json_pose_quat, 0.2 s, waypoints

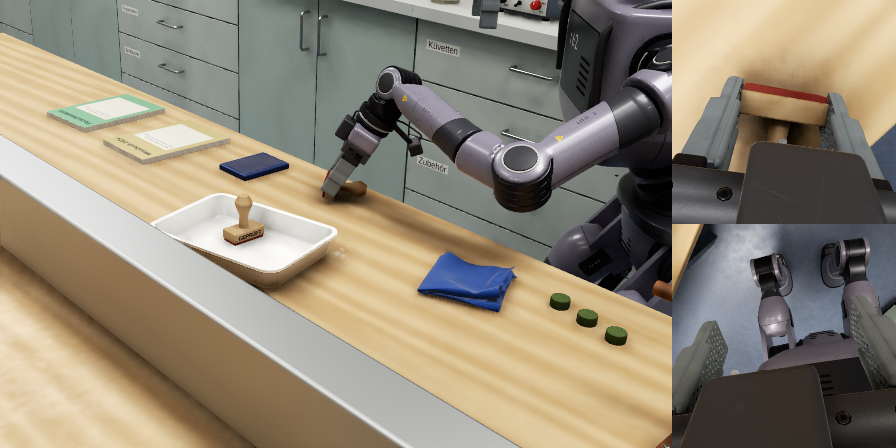R 335 66 322, 0 0 -100, 0 -100 0, 94. L 580 130 32, 50 -6 -86, -12 -99 0, 59. Camera 561 1562 610, 1 -91 -42, -100 -3 4
{"right": {"position": [0.335, 0.066, 0.322], "rotation": [0.000, 1.000, 0.000, 0.000], "gripper": 0.094}, "left": {"position": [0.580, 0.130, 0.032], "rotation": [0.016, 0.964, -0.057, 0.260], "gripper": 0.059}}

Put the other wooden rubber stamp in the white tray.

{"right": {"position": [0.335, 0.065, 0.322]}, "left": {"position": [0.585, 0.142, 0.065], "rotation": [0.015, 0.964, -0.057, 0.259], "gripper": 0.049}}
